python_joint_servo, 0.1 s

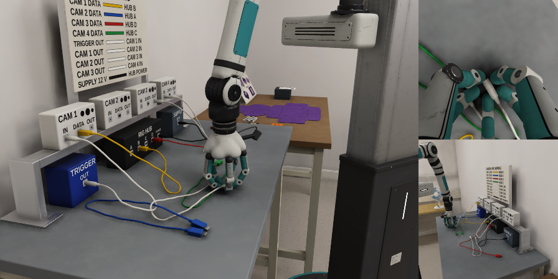R joints -94 67 97 -9 20 -23, 39 473 16, 6 -7 -100, -58 81 -9, 25, tips 0 -21 145, 18 -6 145, 12 16 145, -13 16 145, -20 -6 145. Torso joints 930. Base. Camera -718 922 401, 85 -45 -29, -47 -88 0
arm.servo_j([-1.643, 1.178, 1.689, -0.153, 0.350, -0.410])
arm.gripper.move(0.025)
arm.move_thumb(0.000, -0.021, 0.145)
arm.move_index(0.018, -0.006, 0.145)
arm.move_middle(0.012, 0.016, 0.145)
arm.move_ring(-0.013, 0.016, 0.145)
arm.move_little(-0.020, -0.006, 0.145)
torso.move(0.930)
base.move(0.000, 0.000, 0.000)

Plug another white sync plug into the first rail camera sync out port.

arm.servo_j([-1.674, 1.218, 1.582, -0.215, 0.539, -0.329])
arm.move_thumb(0.000, -0.022, 0.145)
arm.move_index(0.019, -0.006, 0.146)
arm.move_middle(0.012, 0.016, 0.146)
arm.move_ring(-0.012, 0.016, 0.145)
arm.move_little(-0.021, -0.007, 0.146)
